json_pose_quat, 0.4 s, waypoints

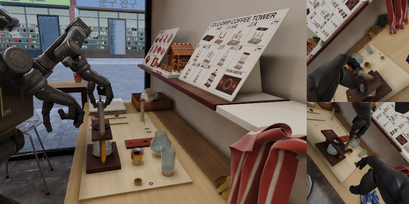R 361 -181 1034, 0 1 -100, 82 57 0, 63, tips 15 8 125, 24 85 126, 6 86 126, -10 40 66, -22 39 59. L 435 -14 1054, 0 0 -100, -99 -16 0, 18, tips 16 -29 124, 24 -62 125, 6 -62 125, -10 -40 63, -21 -39 57. Base. Camera 642 -770 1281, 0 96 -27, 100 1 2
{"right": {"position": [0.361, -0.181, 1.034], "rotation": [0.002, -0.462, -0.887, -0.003], "gripper": 0.063, "thumb": [0.015, 0.008, 0.125], "index": [0.024, 0.085, 0.126], "middle": [0.006, 0.086, 0.126], "ring": [-0.010, 0.040, 0.066], "little": [-0.022, 0.039, 0.059]}, "left": {"position": [0.435, -0.014, 1.054], "rotation": [0.001, -0.761, 0.649, 0.001], "gripper": 0.018, "thumb": [0.016, -0.029, 0.124], "index": [0.024, -0.062, 0.125], "middle": [0.006, -0.062, 0.125], "ring": [-0.010, -0.040, 0.063], "little": [-0.021, -0.039, 0.057]}, "base": [0.000, 0.000, 0.000]}

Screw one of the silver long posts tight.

{"right": {"position": [0.362, -0.181, 1.034], "rotation": [0.002, -0.462, -0.887, -0.002], "thumb": [0.015, 0.007, 0.125], "index": [0.024, 0.086, 0.126], "little": [-0.021, 0.039, 0.058]}, "left": {"position": [0.434, -0.014, 1.054], "rotation": [-0.001, -0.423, 0.906, 0.001], "gripper": 0.003, "thumb": [0.014, -0.041, 0.121], "index": [0.023, -0.057, 0.123], "middle": [0.006, -0.056, 0.123], "ring": [-0.010, -0.040, 0.058], "little": [-0.021, -0.040, 0.053]}}
